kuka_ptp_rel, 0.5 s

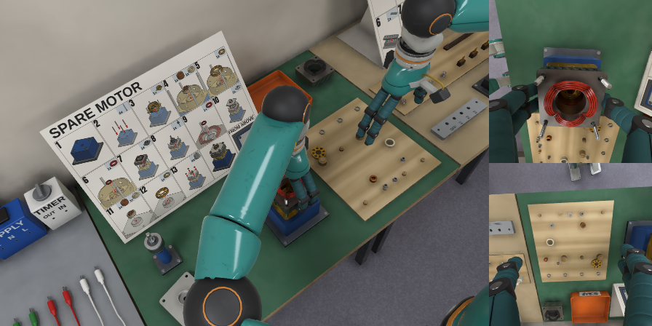R joints 121 89 -63 115 114 -104 -18, 433 -267 173, 1 0 -100, 24 97 0, 126, tips 0 -75 145, 12 74 147, -12 74 147. L joints 129 33 -75 77 -78 95 58, 523 -47 103, -1 -1 -100, 97 -25 -1, 73, tips 0 46 145, 12 -45 146, -12 -45 146. Torso joints 355. Base. Camera 277 262 778, 44 -36 -82, -75 -65 -11

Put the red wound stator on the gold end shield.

R: PTP_REL {A1 -0.01, A2 -0.02, A3 -0.01, A4 -0.06, A5 -0.02, A6 0.00, A7 -0.04}
L: PTP_REL {A1 -0.27, A2 -0.10, A3 -0.15, A4 0.02, A5 -0.21, A6 -0.28, A7 -0.01}
L: GRIP(83.6)
L: SET_thumb({thumb_x 0.0, thumb_y 42.1, thumb_z 8.8})
L: SET_index({index_x 0.0, index_y -36.8, index_z 5.8})
L: SET_middle({middle_x 0.0, middle_y -36.9, middle_z 5.9})
